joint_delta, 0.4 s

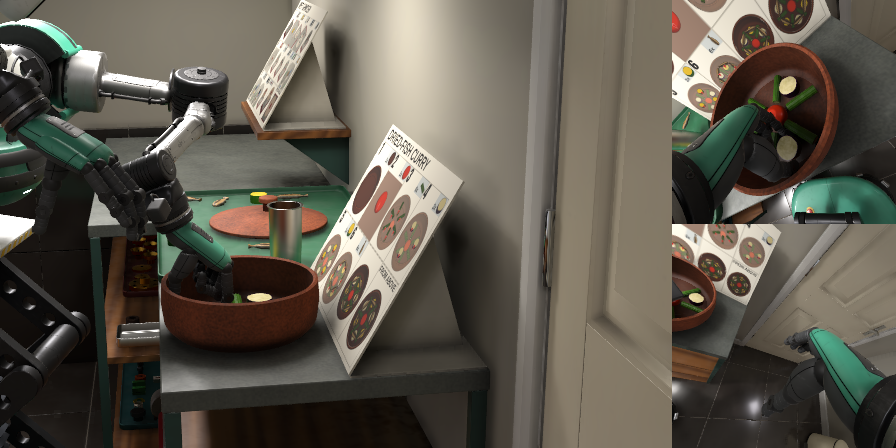R joints 73 128 -51 136 103 -55 17, 340 -400 247, 1 0 -100, 100 0 1, 96, tips 15 -12 123, 21 106 124, 4 106 125, -13 107 122, -28 104 102. L joints 91 6 -100 102 58 -91 113, 396 -98 30, -19 -5 -98, -95 -25 20, 31, tips 15 -15 124, 15 -76 126, 7 -44 65, -10 -42 57, -22 -41 52. Torso joints 238. Base. Camera 736 -1566 582, -9 96 -27, 100 9 0

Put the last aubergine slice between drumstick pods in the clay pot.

Rt500500500i500500500 L505501508504507492498499t500500500i500498499m499500509r500503507l502502506
